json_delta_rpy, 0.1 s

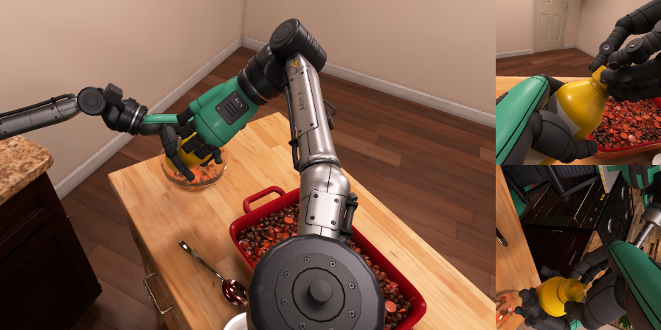R 549 -59 277, 27 55 -79, -96 20 -19, 23, tips 13 23 124, 23 63 126, 5 60 125, -12 54 122, -28 56 109. L 565 -46 196, -24 -74 -62, -89 43 -17, 35, tips 16 -16 126, 25 -75 127, 5 -56 117, -13 -56 116, -37 -78 112. Camera 171 -288 675, 65 25 -71, 44 -89 9

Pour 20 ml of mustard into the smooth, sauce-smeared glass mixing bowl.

{"right": {"position": {"x": -0.8, "y": -0.8, "z": -0.3}, "rotation": {"roll": -3.5, "pitch": -5.9, "yaw": 8.9}, "grip": 0.09}, "left": {"position": {"x": -0.1, "y": 0.6, "z": 0.1}, "rotation": {"roll": -0.1, "pitch": 0.7, "yaw": -0.6}, "grip": 0.21}}
